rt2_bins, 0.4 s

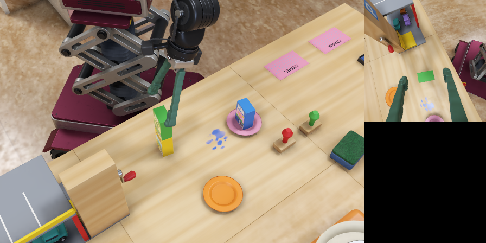R 287 -485 179, -28 -20 -94, -55 83 -1, 96. Camera 457 -1088 925, -12 60 -79, 99 17 -2

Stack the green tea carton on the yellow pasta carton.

0 131 130 167 129 128 128 0
